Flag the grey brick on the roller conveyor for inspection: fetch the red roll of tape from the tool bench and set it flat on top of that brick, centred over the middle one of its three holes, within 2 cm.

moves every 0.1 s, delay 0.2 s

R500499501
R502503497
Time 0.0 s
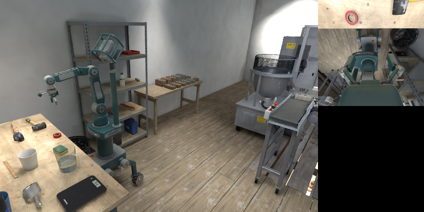C523 R282654633500600499425500566070

R505510490
R508518483
R511525478
R512530475
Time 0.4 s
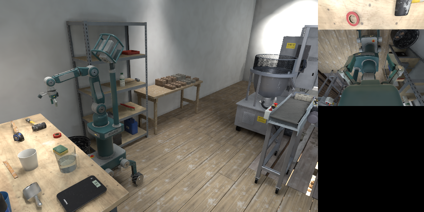C523 R284659629500600499425500566070

R513535474
R512539475500500500500
R511541478
R509540481
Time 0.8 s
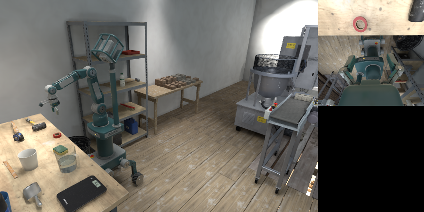C523 R290674618500600500425500566070

R508537485
R506531489
R504524492
R502515496
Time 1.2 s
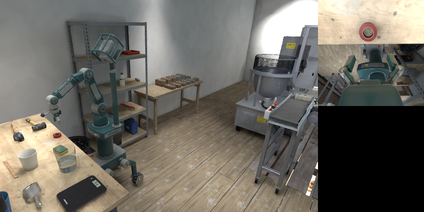C523 R293690610500600500425500566070

hold
R500499501
hold
hold
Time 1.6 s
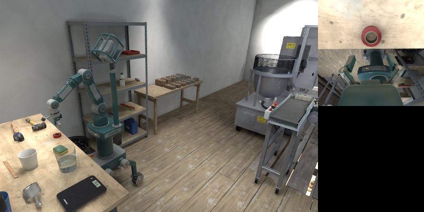C523 R294695609500600500425500566070

hold
R500498502
R500497503
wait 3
R498505499
R496512497
